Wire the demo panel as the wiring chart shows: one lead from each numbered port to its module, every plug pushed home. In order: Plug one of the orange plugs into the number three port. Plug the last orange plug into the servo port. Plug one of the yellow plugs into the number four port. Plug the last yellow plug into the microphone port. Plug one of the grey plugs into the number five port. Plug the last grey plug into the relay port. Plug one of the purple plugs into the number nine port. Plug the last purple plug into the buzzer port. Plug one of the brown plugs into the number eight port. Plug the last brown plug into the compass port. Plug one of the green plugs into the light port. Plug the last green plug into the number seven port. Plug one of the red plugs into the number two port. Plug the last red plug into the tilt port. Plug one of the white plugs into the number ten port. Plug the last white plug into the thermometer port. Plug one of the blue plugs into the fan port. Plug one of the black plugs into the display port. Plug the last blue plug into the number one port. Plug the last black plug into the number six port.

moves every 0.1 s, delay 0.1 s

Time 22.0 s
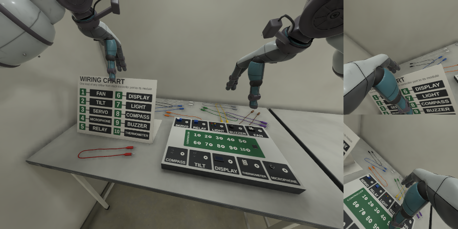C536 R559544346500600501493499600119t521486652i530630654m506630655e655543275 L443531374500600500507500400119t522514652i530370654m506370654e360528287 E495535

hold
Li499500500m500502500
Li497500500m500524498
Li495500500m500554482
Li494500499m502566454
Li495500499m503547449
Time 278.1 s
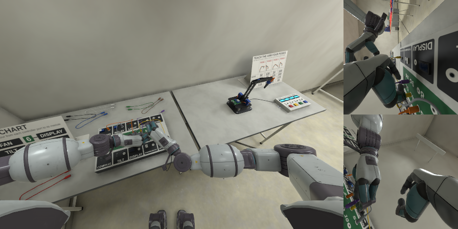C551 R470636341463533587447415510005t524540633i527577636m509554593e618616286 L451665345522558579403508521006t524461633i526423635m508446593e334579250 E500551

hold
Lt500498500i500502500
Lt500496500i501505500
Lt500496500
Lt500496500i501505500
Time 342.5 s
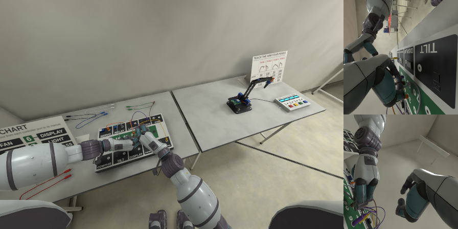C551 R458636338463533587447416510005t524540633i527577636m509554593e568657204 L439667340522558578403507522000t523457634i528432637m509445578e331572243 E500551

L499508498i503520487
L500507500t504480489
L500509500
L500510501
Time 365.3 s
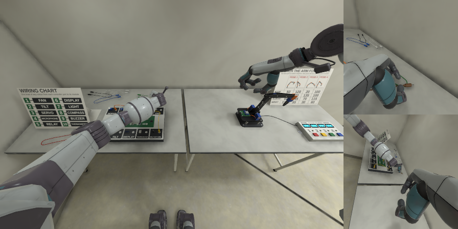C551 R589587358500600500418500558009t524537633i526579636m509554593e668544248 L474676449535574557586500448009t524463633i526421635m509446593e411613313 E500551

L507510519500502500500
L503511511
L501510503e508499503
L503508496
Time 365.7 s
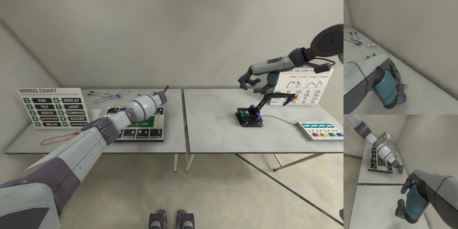C551 R589587358500600500418500558009t524537633i526579636m509554593e668544247 L476680455536574556584500446009t524463633i526421635m509446593e419612316 E500551

L508503493
L511502491
L511501491
L511501491
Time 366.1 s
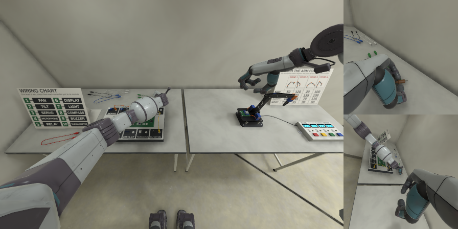C551 R589587358500600500418500558009t524537633i526579636m509554593e668544248 L480682453536574557584500446009t524463633i526421635m509446593e420613316 E500551

L510501492
L507501494
hold
hold
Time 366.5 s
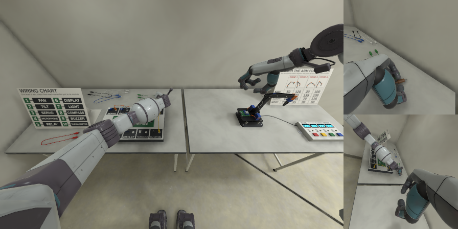C551 R589587358500600500418500558009t524537633i526579636m509554593e668544248 L483682450536574557585500447009t524463633i526421635m509446593e420614315 E500551

Li500500501
hold
hold
L500502501500494500500
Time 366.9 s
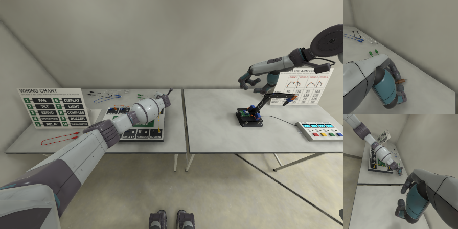C551 R589587358500600500418500558009t524537633i526579636m509554593e668544248 L483682450536574557584500447009t524463633i526421635m509446593e420614315 E500551

L499504503500487500500
L500505504500483500500
L500503504500483501500e534497508
L499503504500486501500
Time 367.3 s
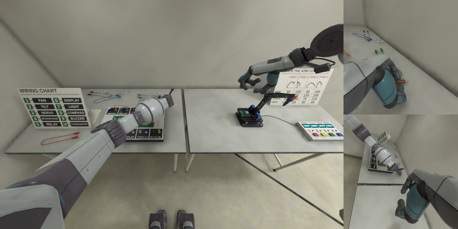C551 R589587358500600500418500558009t524537633i526579636m509554593e668544248 L482683451526574562592499462009t524463633i526421636m509446593e428615316 E500551

L497504504500491501500i500500499
L497504503500495500500
hold
L498503501i499498501
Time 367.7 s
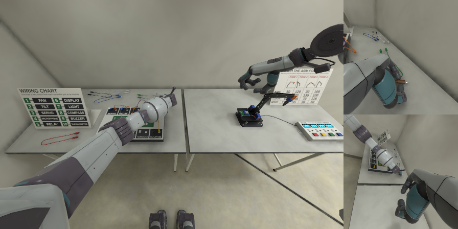C551 R589587358500600500418500558009t524537633i526579636m509554593e668544248 L481684453519574564596500472009t524463633i527423634m509446593e437614318 E500551

Li499497502
Lt499499500m499499500
Li499496502
Li499496502
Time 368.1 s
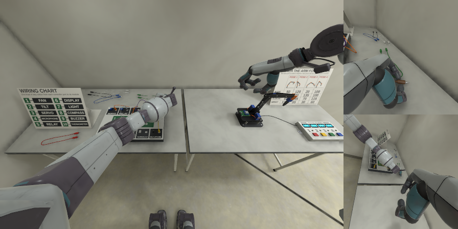C551 R589587358500600500418500558009t524537633i526579636m509554593e668544248 L481684453519574564596500472008t525463633i526423634m508446593e437614318 E500551

hold
L498502501
L498499502500505500500i499495503
L497496502500511500500
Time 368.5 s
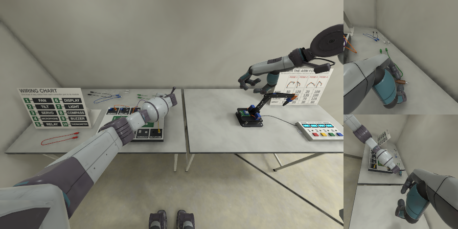C551 R589587358500600500418500558009t524537633i526579636m509554593e668544248 L481684453519574564596500472009t524463633i526422634m508445593e437614318 E500551

L494498504500515500500
L494502506500516500500
L495506504500511500500i500502499
L498508502500506499500i500502499
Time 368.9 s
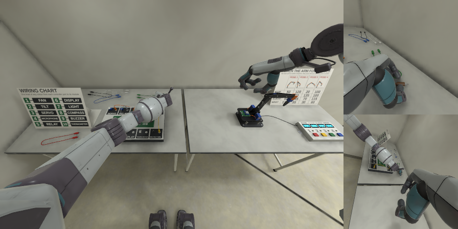C551 R589587358500600500418500558009t524537633i526579636m509554593e668544248 L480684454530575559589501454010t524462633i526419636m508445593e428614317 E500551

L500508500
L501508500i500501500
Lt500501500m501501500
hold
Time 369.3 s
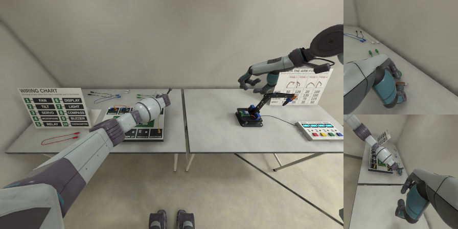C551 R589587359500600500418500558009t524537633i526579636m509554593e668544248 L480684455532574559588501452009t525462633i526420635m508445593e426614317 E500551

Lt499501501
Li500501501m500500501
hold
hold
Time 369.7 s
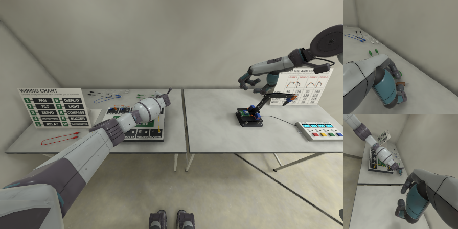C551 R589587358500600500418500558009t524537633i526579636m509554593e668544248 L480684455532574559587501451009t525463633i526420635m509446593e426614317 E500551

Lt498501501i499502501
Li499500501
Lt499497500
L501508500t500496500i500499500
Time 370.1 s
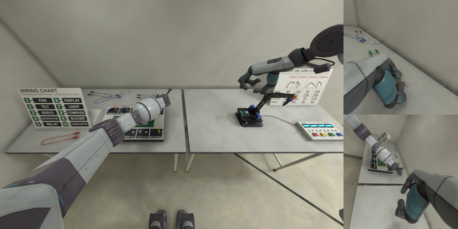C551 R589587358500600500418500558009t524537633i526579636m509554593e668544248 L480684455532574559587501451009t525462633i526420635m509446593e426614317 E500551

hold
hold
Lt499498501
Lm500500499
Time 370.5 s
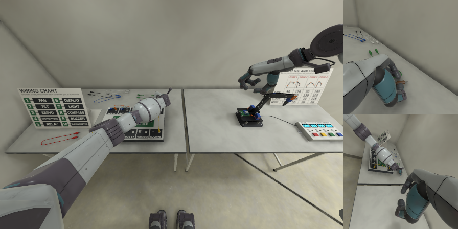C551 R589587358500600500418500558009t524537633i526579636m509554593e668544248 L480684455532574559587501452006t526459633i526419634m508446593e426614317 E500551

Li499499501
Lt498498500
hold
Lt499498500
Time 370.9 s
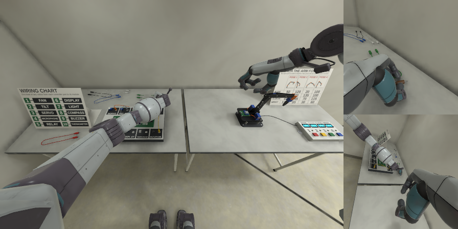C551 R589587358500600500418500558009t524537633i526579636m509554593e668544248 L480684455532574559587501451005t526457633i526419634m508446593e426614317 E500551

Lt499498500
hold
Lt499498500
hold
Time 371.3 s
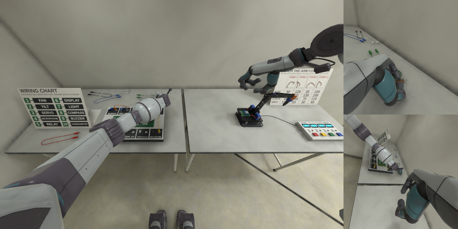C551 R589587358500600500418500558009t524537633i526579636m509554593e668544248 L480684455532574559587501452003t526456633i526419634m508446593e426614317 E500551

hold
Lt499498500
hold
hold
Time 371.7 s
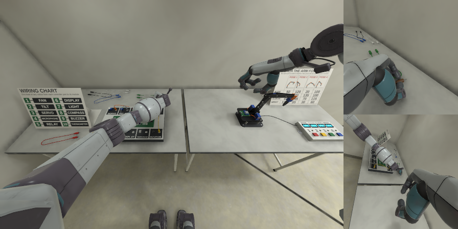C551 R589587358500600500418500558009t524537633i526579636m509554593e668544248 L480684455532574559587501452001t526454633i526419634m508446593e426614317 E500551

Lt499498500
hold
hold
Lt499498500
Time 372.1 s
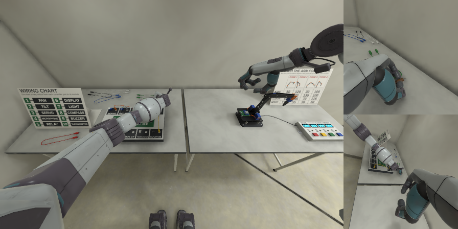C551 R589587358500600500418500558009t524537633i526579636m509554593e668544248 L480684455532574559587501452000t526452633i526419634m508446593e426614317 E500551

hold
hold
Lt499498500
Lt499502500
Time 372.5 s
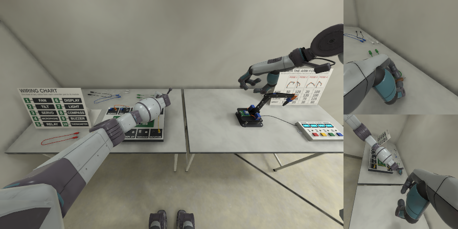C551 R589587358500600500418500558009t524537633i526579636m509554593e668544248 L480684455532574559587501452000t526451633i526419634m508446593e426614317 E500551

Lt499500499i500502500m500500499
Lt500496497i501506498m500500496
Lt500492496i501509497
Lm500500496
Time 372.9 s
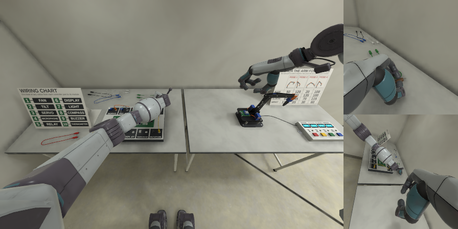C551 R589587358500600500418500558009t524537633i526579636m509554593e668544248 L479684455531574559588501452000t526450631i527422633m508445590e426614317 E500551

L502503500m500500496
L502498499i501507498m500500496e496497502
L502491499t501494497m500500496
L501484500t501493497i501508497m500500496
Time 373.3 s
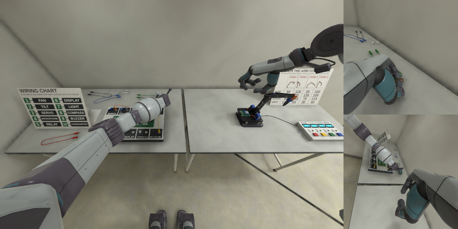C551 R589587358500600500418500558009t524537633i526579636m509554593e668544248 L480684454532575558587501452000t525449631i526423634m508445586e426613317 E500551

L500478501t501495498i501506498m500500496
L500478500t500498499i500502499m500500496
L501484499m500500496
L500492500m500499497
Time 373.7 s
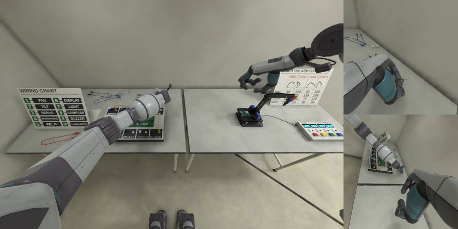C551 R589587358500600500418500558009t524537633i526579636m509554593e668544248 L480675454532574559587500452000t525449632i526423634m508445581e422612317 E500551

Li500503499
L500500500
hold
hold
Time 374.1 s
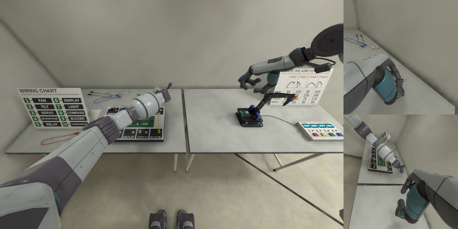C551 R589587358500600500418500558009t524537633i526579636m509554593e668544247 L480673454532574559587500452000t524449632i526423634m508444578e421611317 E500551

hold
hold
L500503500
L500503499
L500503499
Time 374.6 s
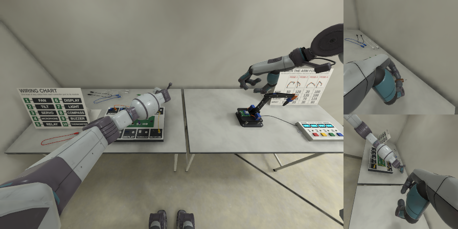C551 R589587358500600500418500558009t524537633i526579636m509554593e668544248 L480673454532574559587500451000t524449632i526423634m508444578e421611317 E500551

hold
hold
L505511497
L509522495e512505499
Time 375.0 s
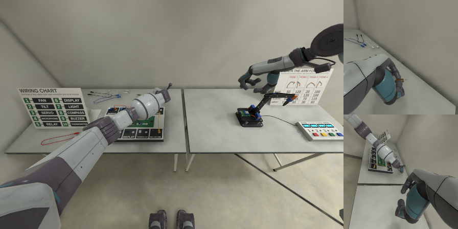C551 R589587358500600500418500558009t524537633i526579636m509554593e668544248 L480674454532574559587500451000t524449632i526423634m508444578e421611317 E500551

L512530493e515507499
L511525495
L507517496
L502506498
